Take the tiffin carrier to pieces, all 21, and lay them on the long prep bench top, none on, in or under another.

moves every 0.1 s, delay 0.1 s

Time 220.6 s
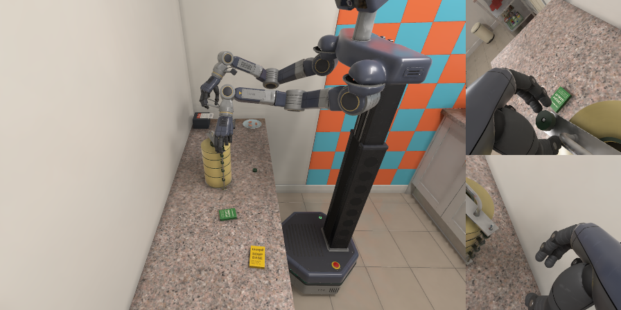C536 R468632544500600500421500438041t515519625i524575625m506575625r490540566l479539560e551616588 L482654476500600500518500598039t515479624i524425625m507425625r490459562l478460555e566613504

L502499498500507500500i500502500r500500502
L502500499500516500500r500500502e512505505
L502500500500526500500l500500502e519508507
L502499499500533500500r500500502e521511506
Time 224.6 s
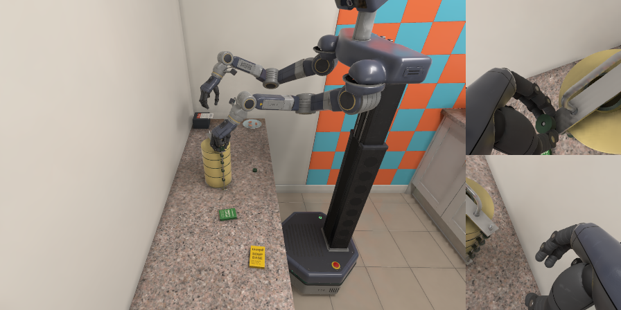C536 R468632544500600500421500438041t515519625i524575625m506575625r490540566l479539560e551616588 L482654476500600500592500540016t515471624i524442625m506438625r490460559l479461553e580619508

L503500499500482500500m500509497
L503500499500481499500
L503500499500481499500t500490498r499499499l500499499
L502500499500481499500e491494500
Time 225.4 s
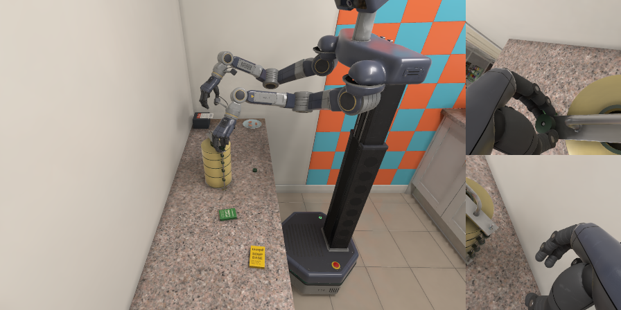C536 R468632544500600500421500438041t515519625i524575625m506575625r490540566l479539560e551616588 L482654476499600500556501583016t514471624i524442625m506437626r490458556l478458551e575616507

L503500500501481499500
L502500500501481499500
L502500500501481499500
L503500501501483499500e484488495
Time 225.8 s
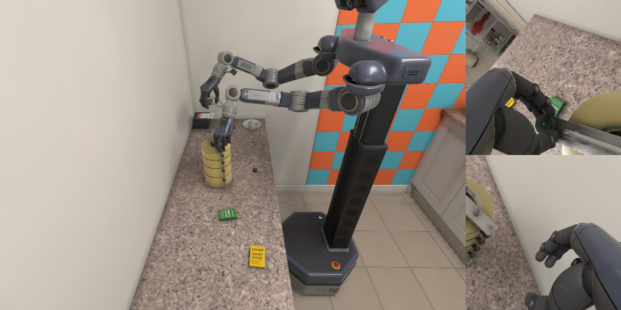C536 R468632544500600500421500438041t515519625i524575625m506575625r490540566l479539560e551616588 L482654476499600500530500595016t514471624i524442625m506437626r490458556l478458551e569613505

L503500501500490499500
Lm499510496r500499500
L502500501501499500500
hold
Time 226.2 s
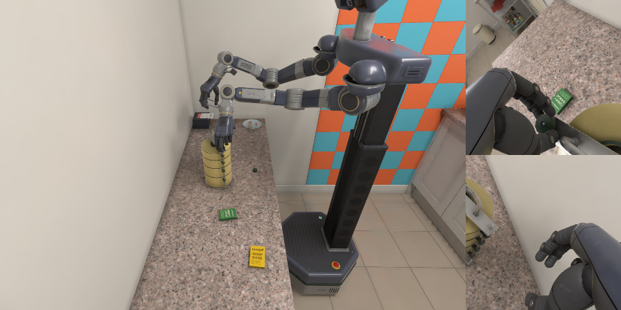C536 R468632544500600500421500438041t515519625i524575625m506575625r490540566l479539560e551616588 L482654476500600499517501598016t514471624i524442625m506437626r490457556l478458551e567612504

hold
Lt501493498i499504499m500508497
Lt500498499i500501499m500503499
Lt500501500i500499500m500499500
Lt500502500i500498500m500498500
Lt500503500i500497500m500497500
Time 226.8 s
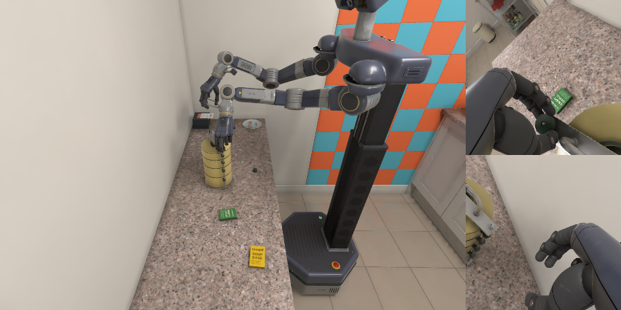C536 R468632544500600500421500438041t515519625i524575625m506575625r490540566l479539560e551616588 L482654476499600500517500599019t514472624i524440625m506435626r490457556l478458551e566611504

Lt500505500i500496500m500496500
Lt500508500i500487499m500491499r500502503l500502504
Lt501505500i500486499m500491499r500503504l500501503
Li499491500m500495499r500502507l501502506
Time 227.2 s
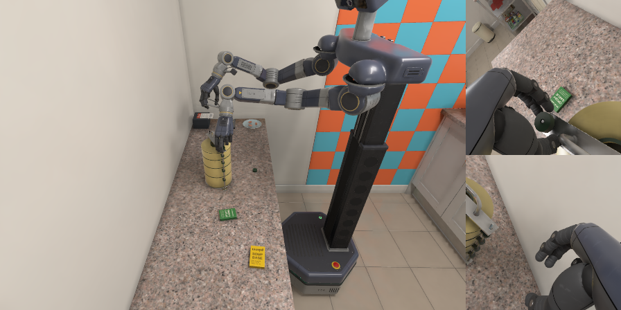C536 R468632544500600500421500438041t515519625i524575625m506575625r490540566l479539560e551616588 L482654476500600500517500599036t514479624i524428625m506427625r490459558l478460553e567611504

Li499498501m501500500l501501503
L502499498500501500500m500502500r500501503l500500502
L503500499500508500500i500502500r500500502l500500502
L503500499500516500500r500500502
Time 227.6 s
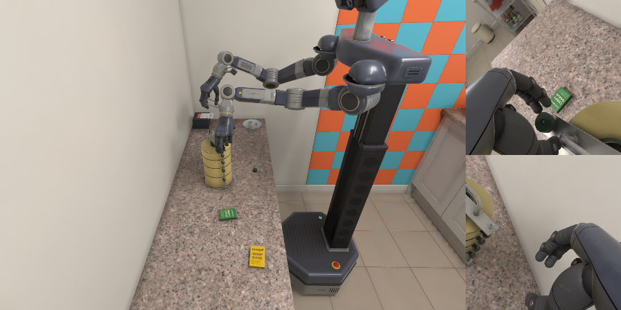C536 R468632544500600500421500438041t515519625i524575625m506575625r490540566l479539560e551616588 L483654476500600500522500598038t515480624i523426626m506427625r490460564l478460557e568612505

L503499499500526500500r500500502
L502499499500533500500r500500502l500500502e522510507
L502500498500535501500e520507506
L502499498500535501500
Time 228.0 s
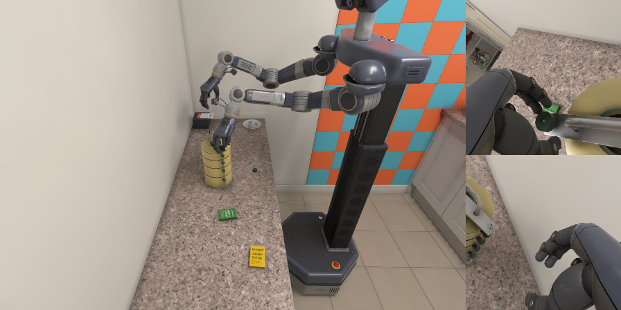C536 R468632544500600500421500438041t515519625i524575625m506575625r490540566l479539560e551616588 L483654476500600501563500577037t515480624i524427625m506427625r490460566l478461559e577617508

L501499499500533500500l501500500
L501500499500532500500
L501500499500531500500
L501500498500530501500e495500499
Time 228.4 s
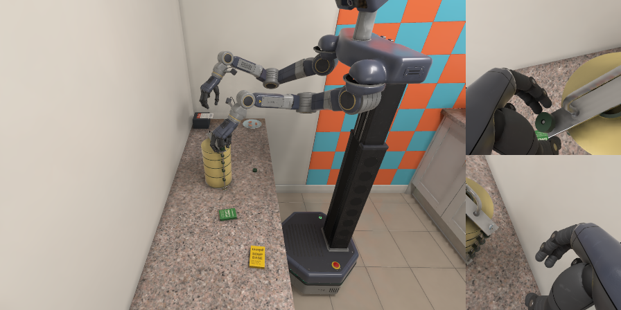C536 R468632544500600500421500438041t515519625i524575625m506575625r490540566l479539560e551616588 L483654476500600501593500538037t515480624i524427625m506427625r490460566l479461559e580618508

L501499498500528501500e492499497
L501499499500527500500e488501495
L501500498500526500500e486502493
L501500498500525500500e484502492
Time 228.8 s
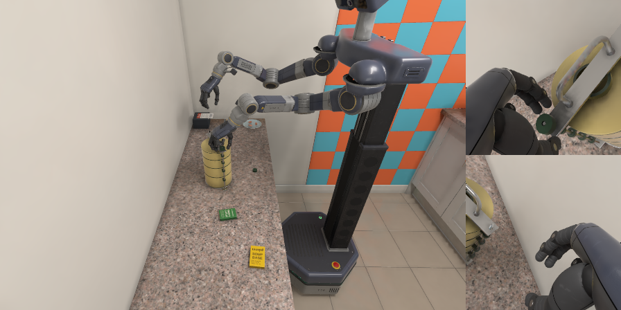C536 R468632544500600500421500438041t515519625i524575625m506575625r490540566l479539560e551616588 L483654476500600501600500497037t515480624i524427625m506427625r490460566l479461559e576619506

L501499499500524500500e484501491
L501500499500521500500e485500491
L502500499500512500500
L502500499500504500500
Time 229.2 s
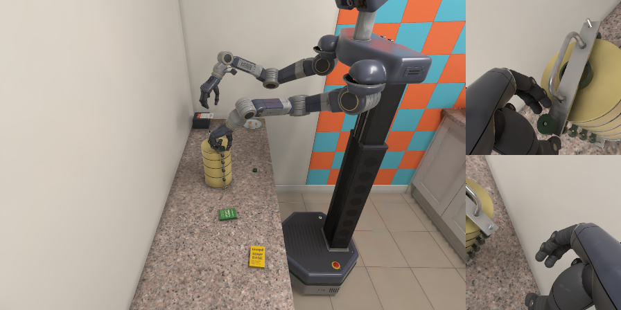C536 R468632544500600500421500438041t515519625i524575625m506575625r490540566l479539560e551616588 L483654476500600500595500468037t515480624i524427625m506427625r490460566l479461559e571619503

hold
L501499499t500497500i500504500m500504500
Lt500496500
Lt500496500i500504500m500505500
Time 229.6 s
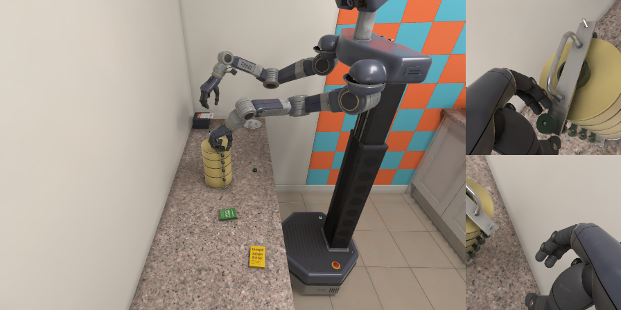C536 R468632544500600500421500438041t515519625i524575625m506575625r490540566l479539560e551616588 L483654476500600500595500468032t515477624i524430625m506430625r490460566l479461559e571619503

Lt500496500i500505500m500505500
Lt500497500m500505500
Lt500497500i500505500m500505500
Lt500501500i500505500m500505500
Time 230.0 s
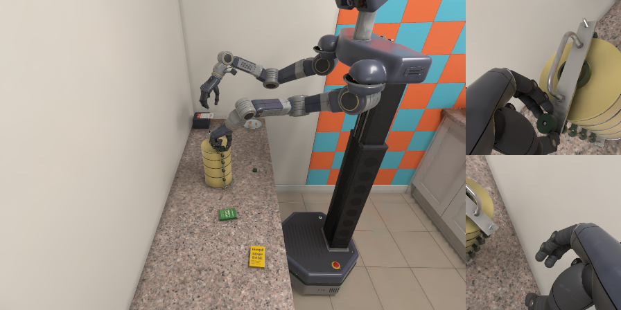C536 R468632544500600500421500438041t515519625i524575625m506575625r490540566l479539560e551616588 L483654476500600500595500468024t515474624i524435625m506436625r490460566l479461559e571619503

Li500505500m500505500
Li500505500m500505500
Li500505500m500499500
L502499499500499500500t500499500i500501500m500501499
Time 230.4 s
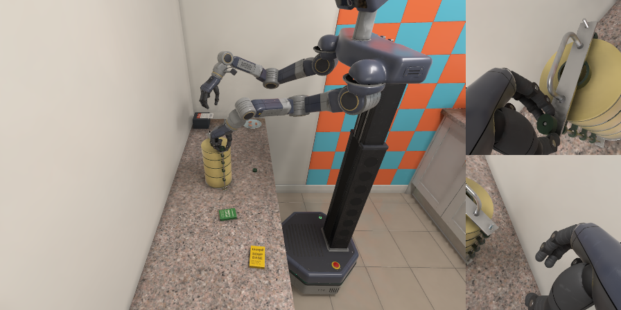C536 R468632544500600500421500438041t515519625i524575625m506575625r490540566l479539560e551616588 L483654476500600500595500468021t515476624i524440626m506439626r490460566l479461559e571619503

L502499499500492500500t500494499i499502499m500503498r500500499
L502499498500485500500t501490498i499504498m500506498r500500497l500500497
L502499498500482500500t501494499i500502499m500504499
L502499499500481500500t501495499i500503499m500505498r500500497
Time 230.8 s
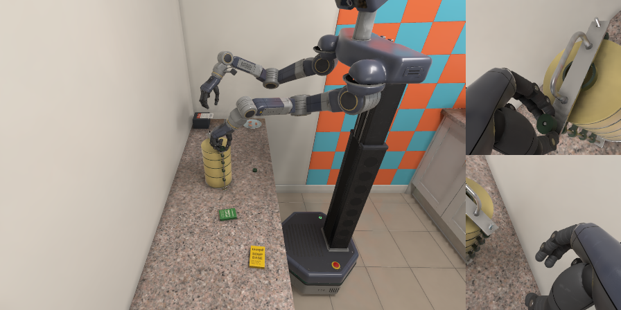C536 R468632544500600500421500438041t515519625i524575625m506575625r490540566l479539560e551616588 L483654476500600500599500486018t515473624i524440625m506438626r490460564l479460557e575619505

L502499499500481500500t501494499i499504499m500506498r500500497l500500498e509496507
L501499499500482500500t501493498m500507497r500500497l500499498e507495507
L502499499500482500500t501491498i499505498r500500497l501499498e506497505
L502498499500481500500t501490498i499505498m499508497r500500497l501499498e506497504
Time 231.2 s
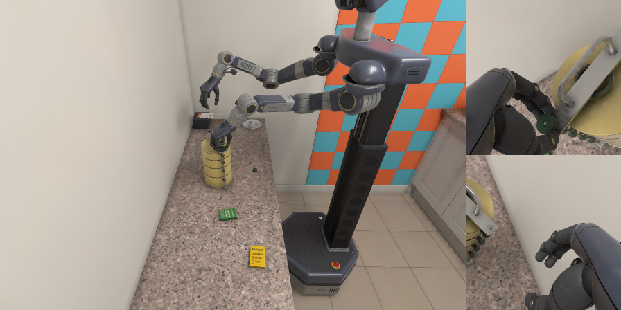C536 R468632544500600500421500438041t515519625i524575625m506575625r490540566l479539560e551616588 L483654476500600500599500515018t515472624i524441625m507438625r490460560l479460555e579618508

L502498499500481500500t501492498m499507497l500499498
L502498499500481500500t501491498m499508497r500499497l500500498
L502498499500482500500t502490497i499506498l500500498
L502498499500482500500l500499498
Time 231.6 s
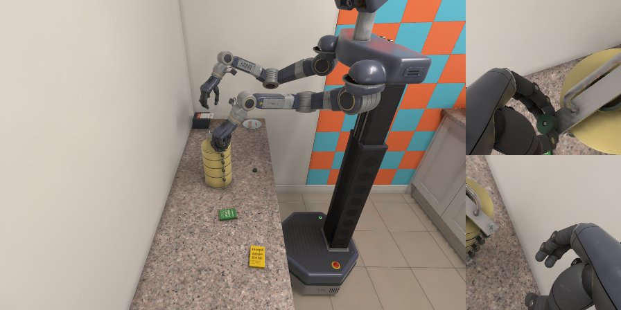C536 R468632544500600500421500438041t515519625i524575625m506575625r490540566l479539560e551616588 L483654476500600500591500542017t515472624i524441625m506438626r490459557l479459552e580617509

L502498499500481500500r499499499
L502498499500481500500t501491498m500509496
L502498500500482500500
L502498500500482500500r500498499e492494500
